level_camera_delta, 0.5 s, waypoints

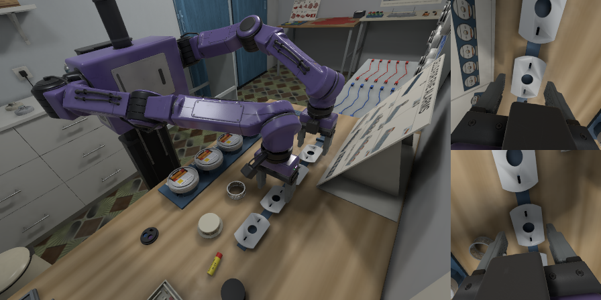R 78 435 355, 0 100 0, 76 0 -65, 70. L 234 438 523, 0 100 0, -76 0 65, 70. Base. Camera 485, -8 62 78, 99 13 0

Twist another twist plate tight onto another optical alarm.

R502502499500500500500 L485501513500500500500 B521500501
